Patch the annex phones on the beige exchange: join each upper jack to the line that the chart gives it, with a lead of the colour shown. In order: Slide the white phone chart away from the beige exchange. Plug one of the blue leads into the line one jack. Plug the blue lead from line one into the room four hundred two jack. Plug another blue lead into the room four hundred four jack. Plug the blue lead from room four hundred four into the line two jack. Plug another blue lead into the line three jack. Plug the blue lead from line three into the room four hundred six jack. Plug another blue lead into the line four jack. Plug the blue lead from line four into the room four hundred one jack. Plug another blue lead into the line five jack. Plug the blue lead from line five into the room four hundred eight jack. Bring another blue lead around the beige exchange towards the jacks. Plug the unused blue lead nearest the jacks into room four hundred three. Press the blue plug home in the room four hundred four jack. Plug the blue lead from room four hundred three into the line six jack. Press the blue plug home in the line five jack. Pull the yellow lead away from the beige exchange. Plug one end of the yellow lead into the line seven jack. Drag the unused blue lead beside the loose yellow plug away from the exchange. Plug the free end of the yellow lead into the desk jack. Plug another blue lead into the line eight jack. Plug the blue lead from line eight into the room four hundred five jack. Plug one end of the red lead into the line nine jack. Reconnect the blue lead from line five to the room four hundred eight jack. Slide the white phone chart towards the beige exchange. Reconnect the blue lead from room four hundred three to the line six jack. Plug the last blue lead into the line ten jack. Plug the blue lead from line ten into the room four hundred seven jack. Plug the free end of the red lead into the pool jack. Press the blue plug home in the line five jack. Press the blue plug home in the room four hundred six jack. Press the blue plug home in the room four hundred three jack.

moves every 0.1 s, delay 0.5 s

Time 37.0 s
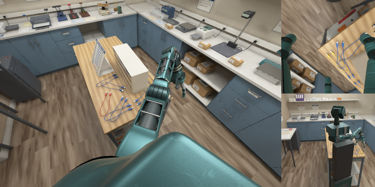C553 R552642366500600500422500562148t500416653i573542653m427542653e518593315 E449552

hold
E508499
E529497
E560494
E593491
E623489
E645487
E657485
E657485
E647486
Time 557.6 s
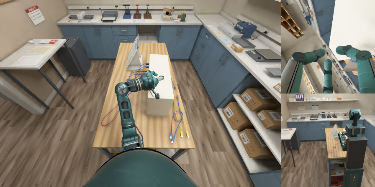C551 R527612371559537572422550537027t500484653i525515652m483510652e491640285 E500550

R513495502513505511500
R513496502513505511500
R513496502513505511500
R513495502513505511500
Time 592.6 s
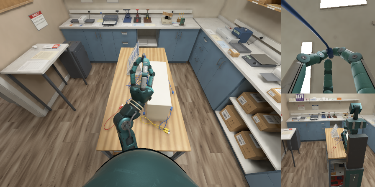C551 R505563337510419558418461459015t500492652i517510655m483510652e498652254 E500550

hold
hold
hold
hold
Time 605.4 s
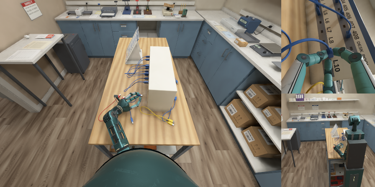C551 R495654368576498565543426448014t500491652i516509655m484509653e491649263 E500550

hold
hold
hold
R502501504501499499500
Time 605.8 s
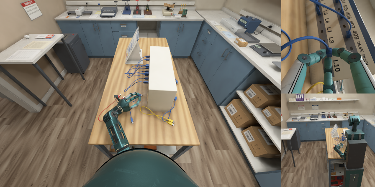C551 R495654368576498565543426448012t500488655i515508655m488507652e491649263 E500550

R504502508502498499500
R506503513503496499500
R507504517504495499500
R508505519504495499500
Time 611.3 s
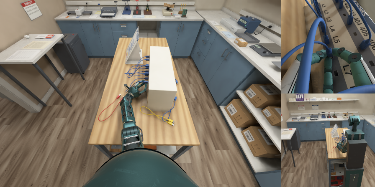C551 R507659406568490573547430447011t500489653i515509654m488507652e491635292 E500550

hold
hold
Rt500498501
Rt500495503
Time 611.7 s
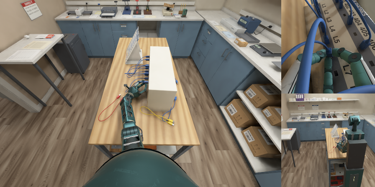C551 R507659406568490573547430447011t500489654i515508654m488507652e490635292 E500550

Rt500494504
Rt500501501
Rt500510497
Rt500519492i488493493
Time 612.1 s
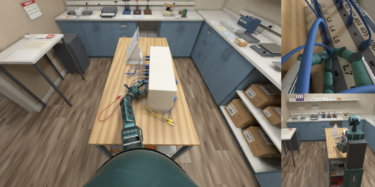C551 R507659406568490573547430447010t500494651i517510655m488507653e491635292 E500550

hold
R499500499499501499500t500512494
R498499499496501499500t500517489
R498498499493501498500t500519488
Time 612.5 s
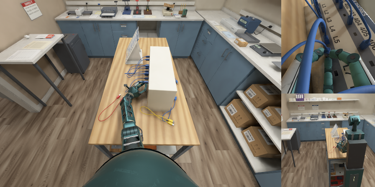C551 R507659406568490573547430447012t500482657i509505651m488507653e490635292 E500550

R498496499490501498500t500524485
R498495500488502498500t500529482
R498494500486502497500
R499495501484502497500
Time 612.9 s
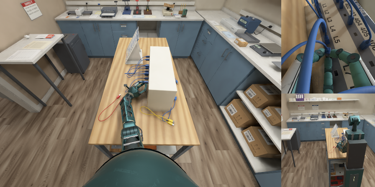C551 R507660405568491573546428448011t500484656i510506652m488507653e490635292 E500550

R499496500484502498500
R500496500486502498500
R501497500488501498500
R501498500491501498500
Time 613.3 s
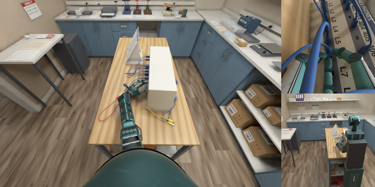C551 R506658405569500572543420458010t500493650i517510655m488507653e490635293 E500550

R501499500493501499500t500480514
Rt500478516
R501499500t500484510
Rt500486508
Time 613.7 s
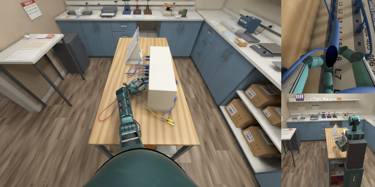C551 R506657405571512569539411475012t500507642i518510656m487507653e488631296 E500550

Rt500486508
R500500500
Rt500487509
hold
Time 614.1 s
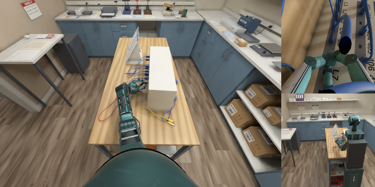C551 R506657405572517568538409482005t500513638i504503650m488507653e488629299 E500550

Rt500487510
hold
Rt500486511
R499500498502500500500
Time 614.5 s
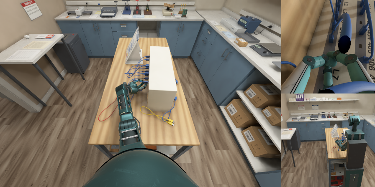C551 R506657405572517568538409482004t500512636i504502649m488507653e488629299 E500550

R497500496506500500500t500485511
R494500491510500499500t500486510
R492499486513500499500t500488508
R491500479513500499500t500489507
R492500475513500499500
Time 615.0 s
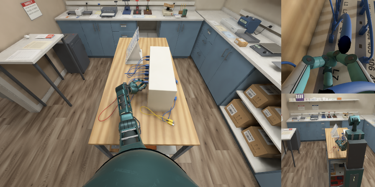C551 R506657405572516568538409482004t500512636i504502649m488507653e488629299 E500550

R492500472512500499500
R492500470509501499500
R492499470506500499500
R493497470503500499500
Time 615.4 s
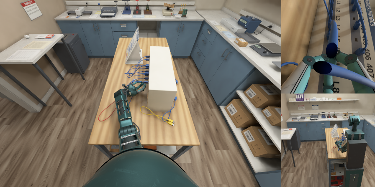C551 R504656400572506569537412469003t500511635i504502649m488507653e488634293 E500550

R494496470
R495495471
R496494471
R495492472
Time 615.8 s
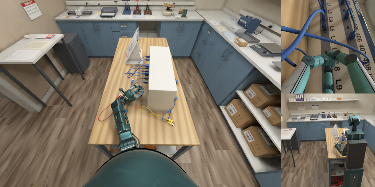C551 R500656389572496569537418457003t500510635i504502649m488507653e488642281 E500550

R496494478
R497496485
R499498493
Rt500489509
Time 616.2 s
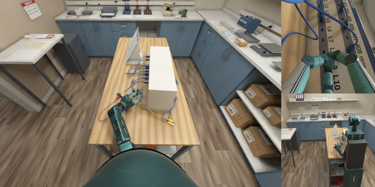C551 R498654376572494570536418456003t500510635i504502649m488507653e490647270 E500550

hold
hold
Rt500497504i508505503m495503500
Rt500482510i510506501
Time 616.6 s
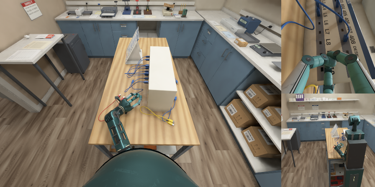C551 R497652368572494569536418456003t500510635i504502649m488507653e492649262 E500550

Rt500481510i510506501
Rt500485508i510506501
Ri512507502
Rt500497502
Rt500496504
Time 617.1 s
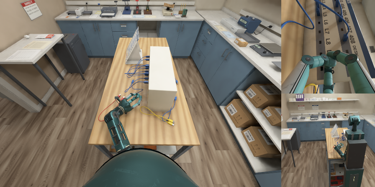C551 R497652368572494569536418455004t500510635i505503650m487507652e492650262 E500550

Rt500493506
Ri501501500
hold
hold
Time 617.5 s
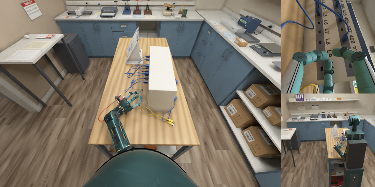C551 R497652368572494569536418455017t500491646i519511652m483510653e492650262 E500550

hold
R500496500
R500490500e500491500
R500482500e500482500
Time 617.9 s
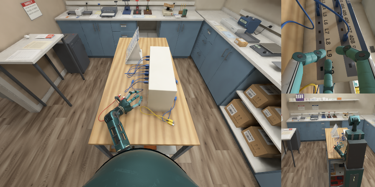C551 R497652368572494569536418455026t500484653i525514653m483510653e492650262 E500550

R500476500e500477500
R500473500e499478501
R500475500e499478501
R500477500e500478500
R500479500e500478500
